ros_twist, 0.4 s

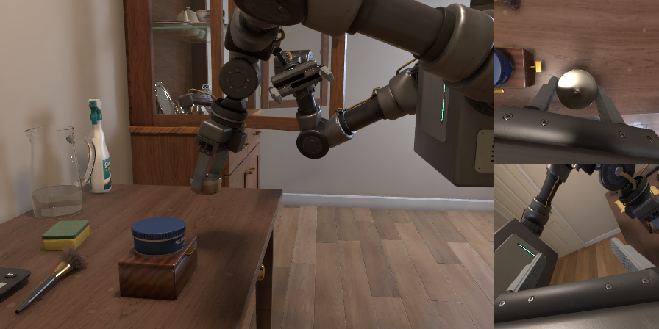R 393 -65 1065, -24 95 -19, 91 15 -39, 110. L 574 118 896, 35 -8 -93, -22 -98 0, 62. Camera 357 969 1097, 16 -97 -19, -99 -16 -1

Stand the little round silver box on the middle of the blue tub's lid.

right_twist: {linear: {x: 0.000, y: 0.000, z: 0.000}, angular: {x: 0.00, y: 0.00, z: 0.00}}
right_gripper: {position: 0.110}
left_twist: {linear: {x: 0.041, y: 0.206, z: 0.059}, angular: {x: 0.00, y: 0.00, z: 0.35}}
left_gripper: {position: 0.055}
